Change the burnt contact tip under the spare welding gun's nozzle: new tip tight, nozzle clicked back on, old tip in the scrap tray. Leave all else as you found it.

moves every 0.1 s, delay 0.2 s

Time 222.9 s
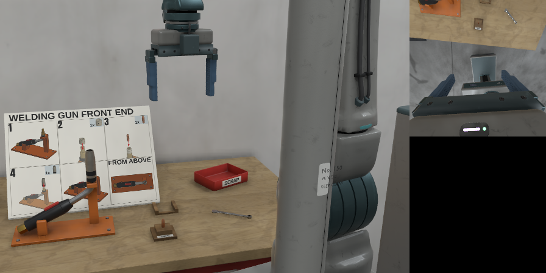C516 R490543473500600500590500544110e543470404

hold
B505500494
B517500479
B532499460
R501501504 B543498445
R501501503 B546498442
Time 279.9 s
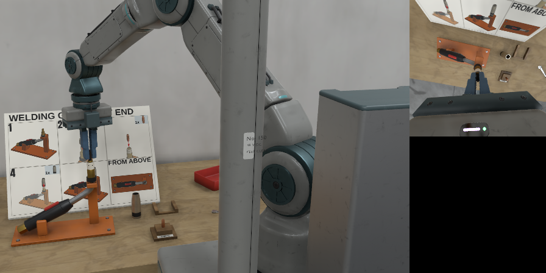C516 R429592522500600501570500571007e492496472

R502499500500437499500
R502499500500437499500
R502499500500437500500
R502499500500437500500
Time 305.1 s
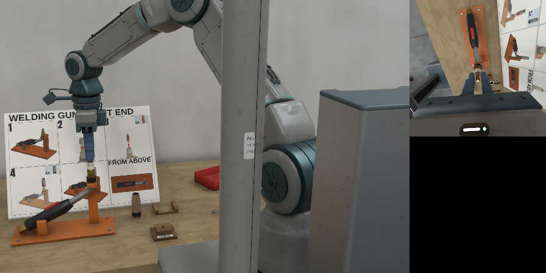C516 R429593522500600500451500587015e499499481

R500499500500440501500
R500500500500454501500
R501500500500470500485
R501500500500485500500
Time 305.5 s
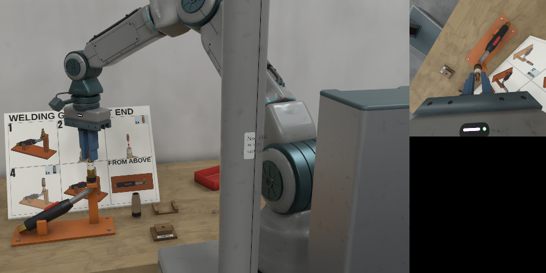C516 R429593522500600500403500525015e503501486

hold
hold
R500500500500505500500
R500500500500525500500
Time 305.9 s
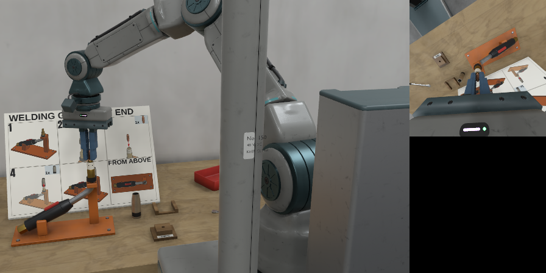C516 R429593522500600500401500512007e503502487

R500500500500548500500
R500500500500561500500
R500500500500563500500
R500500500500563499500
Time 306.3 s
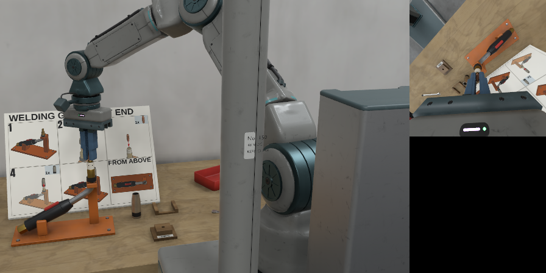C516 R429593522500600500416500554007e501500483

R500500500500563499500
R500500500500563500500
R500500500500563500500
R500500500500563500500
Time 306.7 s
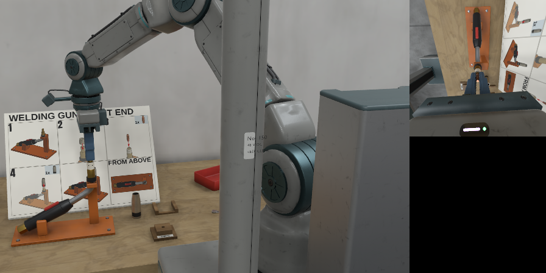C516 R429593522500600500490500599007e496498477

R500500500500563500500
R500500500500563500500
R500500500500563500500
R500500500500563500500
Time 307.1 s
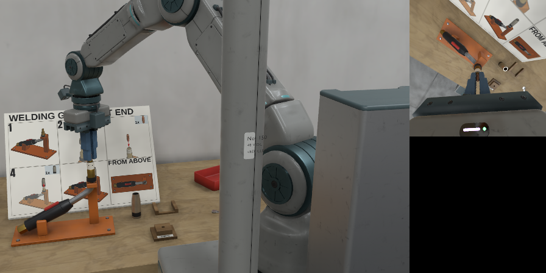C516 R429593522500600500579500562007e492497472

R500500500499563500500
R500501500499563500500
R500501500500563500500
R500501500500563500500
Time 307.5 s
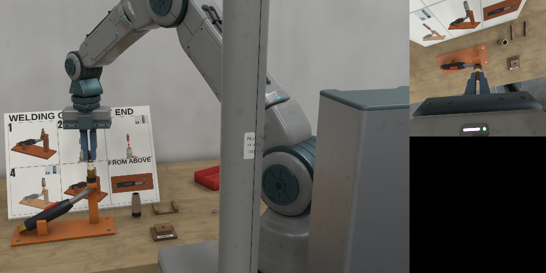C516 R429593522500600500597500477007e487497467

R500501500500560500500
R500501500500547500500
R500501500500530500514
R500500500500515500508
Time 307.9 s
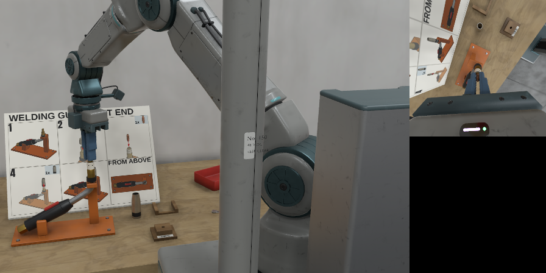C516 R429593522500600500550500414007e483497462

hold
hold
hold
hold
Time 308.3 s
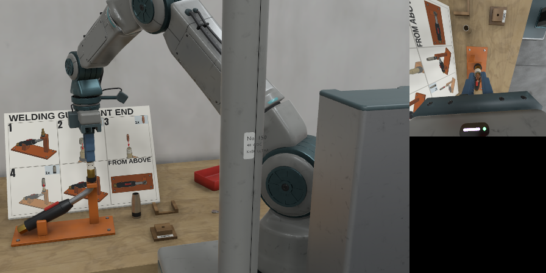C516 R429593522500600500538500408015e482497461

R501500500500475500500
R501500500500450500500
R501500501500437500500
R500500500500437500500
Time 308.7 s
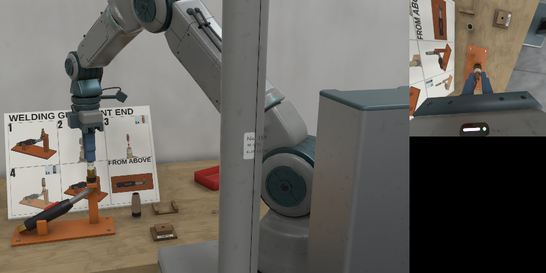C516 R429593522500600500575500433015e484497463

R500500500500437500500
R500500500500437500500
R500500500500437500500
R500500500500437500500
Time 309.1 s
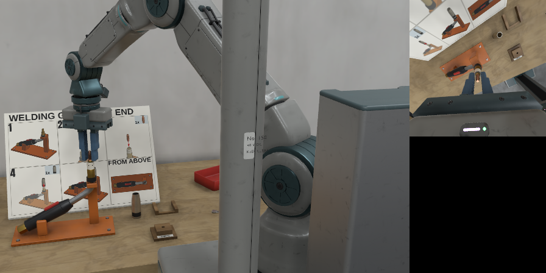C516 R429593522500600500599500517015e489497469

R500500500500437500500
R501500500500437500500
R500500500500437500500
R500499500500437500500
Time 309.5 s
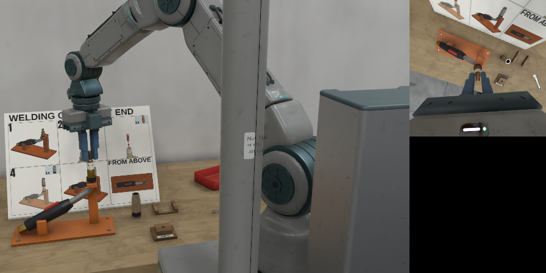C516 R429593522500600500558500581015e493497474

R500499500500437501500
R501500500500437501500
R501500500500437500500
R500500500500437500500
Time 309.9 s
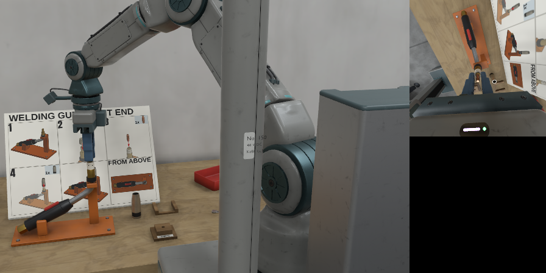C516 R429593522500600500473500596015e498498479

R500500500500437500500
R500500500500439500500
R500500500500453500500
R500500500500470500485
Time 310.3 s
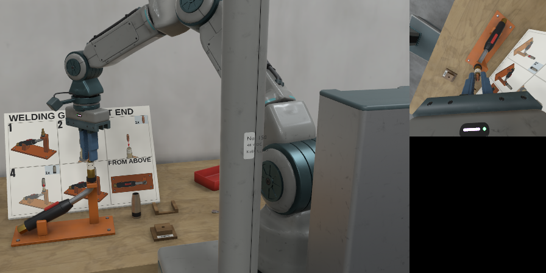C516 R429593522500600500408500539015e502501485

R500500500500486501500
R500500500500495501500
hold
R500500500500504500500
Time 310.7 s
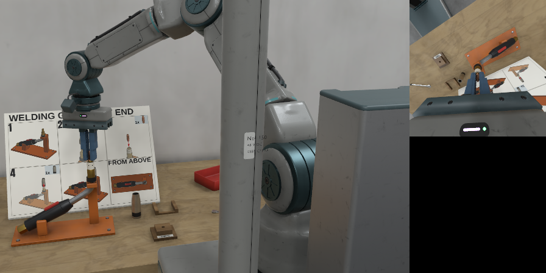C516 R429593522500600500401500512007e503502487

R500500500500525500500
R500500500500548500500
R500500500500561499500
R500500500500563499500
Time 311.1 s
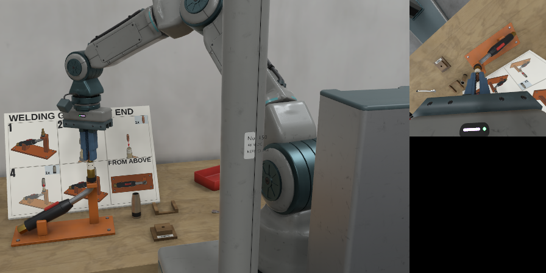C516 R429593522500600500410500544007e502500485

R500500500500563500500
R500500500500563500500
R500500500500563500500
R500500500500563500500
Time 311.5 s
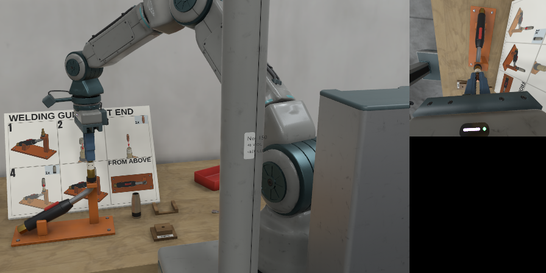C516 R429593522500600500489500599007e497498479

R500500500500563500500
R500500500500563500500
R500500500499563500500
R500500500499563500500
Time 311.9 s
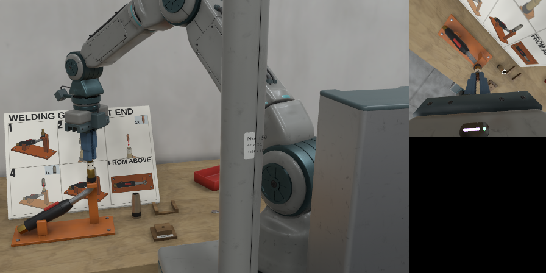C516 R429593522500600500563500578007e493497473

R500500500500563500500
R500500500500563500500
R500501500500563500500
R500501500500563500500
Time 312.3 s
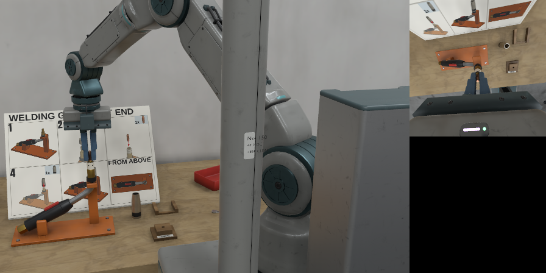C516 R429593522500600500599500488007e488497468

R500501500499563500500
R500501500499561500500
R500501500500547500500
R500501500500530500515
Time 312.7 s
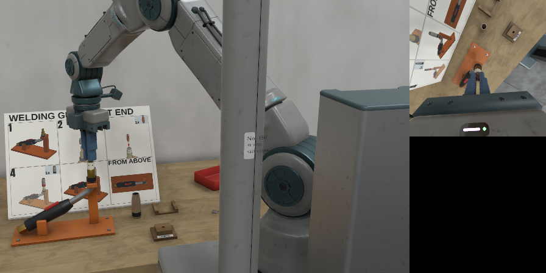C516 R429593522500600500563500422007e483497463

R500501500500514500508
R500500500500505500500
hold
hold
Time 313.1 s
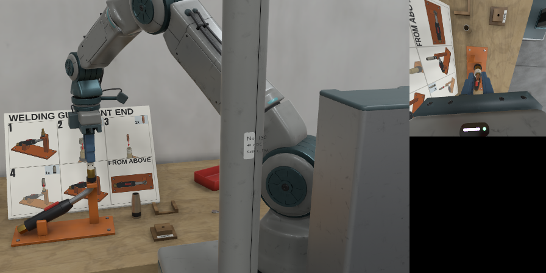C516 R429594522500600500539500408015e482498461

hold
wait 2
R501500500500475500500
R501500500500450500500
R501499501500438500500
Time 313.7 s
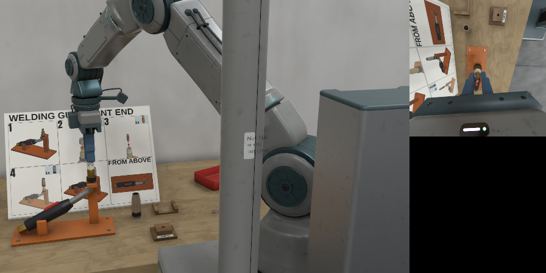C516 R429593522500600500549500413015e483497462

R500499500500437500500
R500500500500437500500
R500500500500437500500
R500500500500437500500
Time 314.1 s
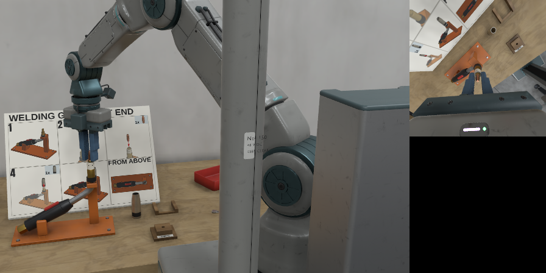C516 R429593522500600500600500494015e487497467

R500500500500437501500
R500500500500437501500
R501500500500437500500
R500500500500437500500
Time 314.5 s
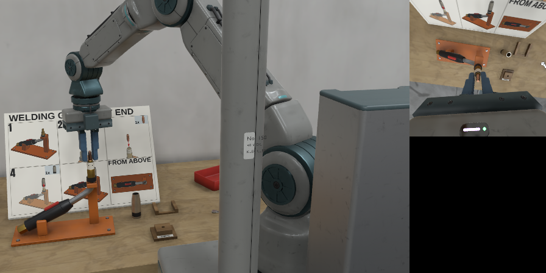C516 R429593522500600500567500575015e492497473

R500500500500437500500
R501500500500437500500
R501500500501437500500
R500500500501437500500
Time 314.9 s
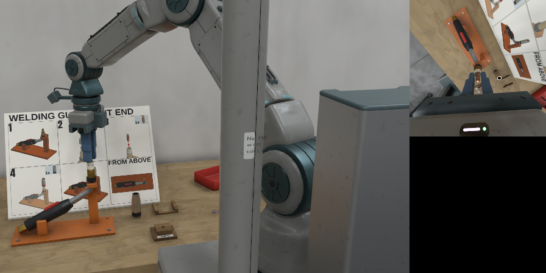C516 R429593522500600500483500599015e496498478

R500500500500437500500
R500500500500437500500
R500499500500439500500
R500500500500453500500
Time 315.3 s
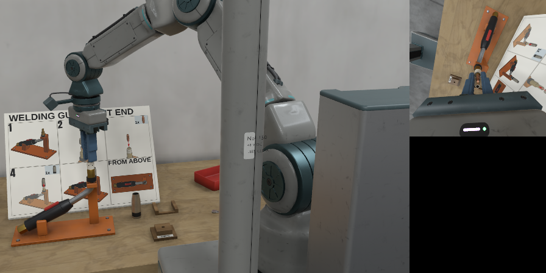C516 R429593522500600500413500549015e501500484

R500500500500470500485
R500500500500486500500
hold
hold
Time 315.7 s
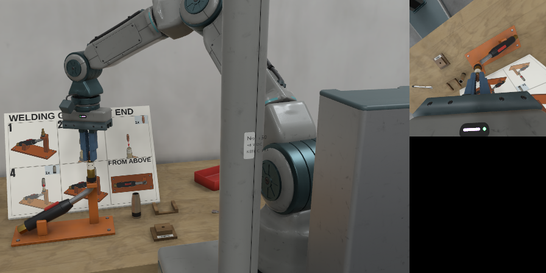C516 R429593522500600500401500512007e503502487

R500500500500504500500
R500500500500525500500
R500500500500548500500
R500500500500560500500
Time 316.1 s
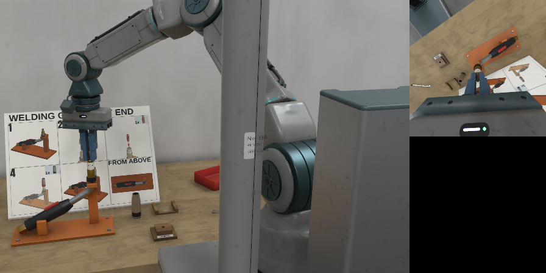C516 R429593522500600500403500525007e502501486

R500500500500563500500
R500500500500563500500
R500500500500563500500
R500500500500563500500
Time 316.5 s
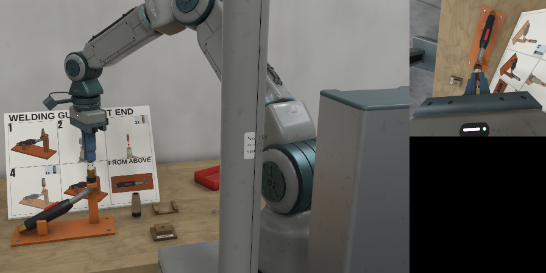C516 R429593522500600500457500590007e498499480

R500500500500563500500
R500500500500563500500
R500500500500563500500
R500500500500563500500
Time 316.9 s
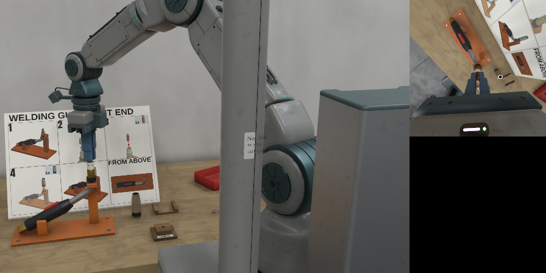C516 R429593522500600500554500584007e493497475

R500500500500563500500
R500500500500563500500
R500500500500563500500
R500500500500563500500
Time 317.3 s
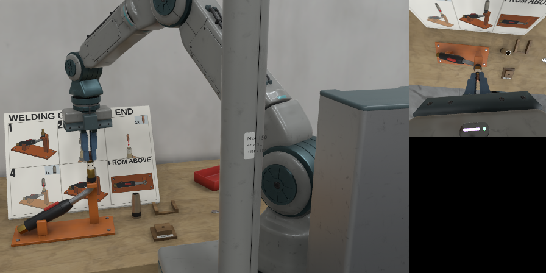C516 R429593522500600500599500511007e489497469

R500500500500563500500
R500500500500563500500
R500500500500561500500
R500500500500547500500
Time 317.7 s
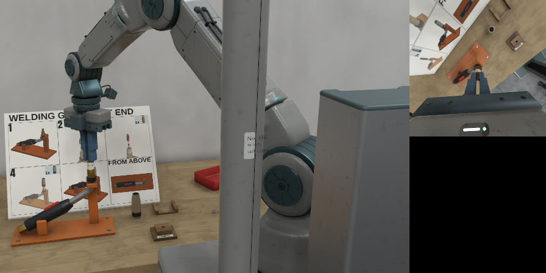C516 R429594522500600500578500437007e484497464

R500500500500530500515
R500500500500514500508
R500500500500505500500
hold
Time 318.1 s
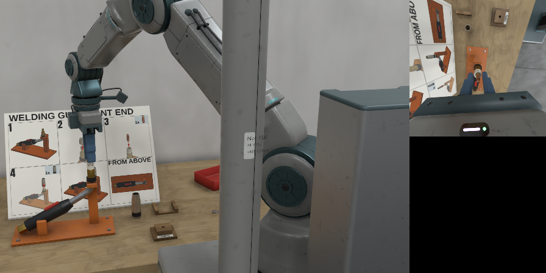C516 R429594522500600500539500408015e482498461

hold
hold
R500500500500475500500
R500500500500450500500
R501500500500438500500
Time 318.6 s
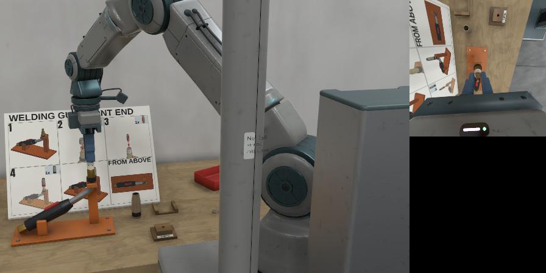C516 R429594522500600500558500419015e482498462

R501500500500437500500
R500500500500437500500
R500500500500437500500
R500499500500437500500
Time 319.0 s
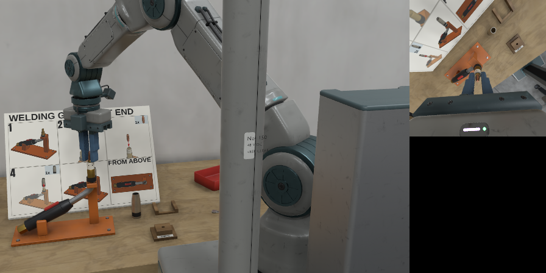C516 R429594522500600500599500483015e487497467

R500499500500437500500
R500500500500437500500
R501501500500437500500
R501500500500437500500
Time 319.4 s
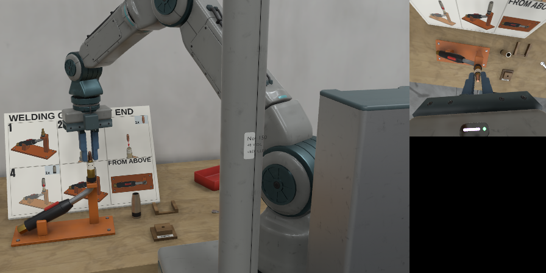C516 R429594522500600500567500574015e492497472

R500500500500437500500
R500500500500436500500
R500500500500436500500
R501499500500437500500
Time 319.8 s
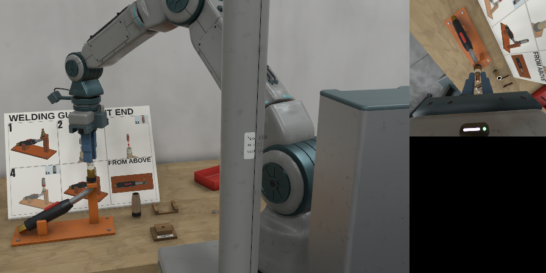C516 R429594522500600500483500599015e496498478

R500500500500437500500
R500500500500437500500
R500500500500440500500e513508516
R501500500500454500500
